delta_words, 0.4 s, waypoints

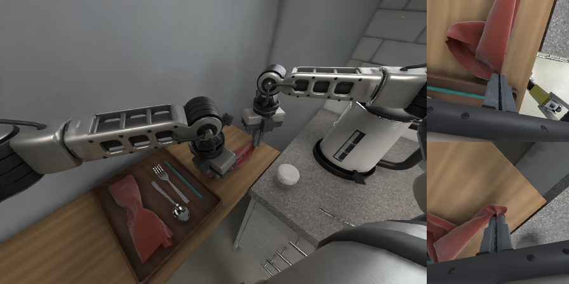R 145 377 378, 0 100 -4, 98 0 18, 2. L 8 374 253, 13 98 13, 71 0 -71, 2. Base. Head -22 45. Camera 442, 0 71 71, 100 0 0

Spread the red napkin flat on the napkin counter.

R left 1 up 13 away 3 cw 2 close 2 L left 2 up 12 away 1 tipaway 0 close 2 B500500500 E500500
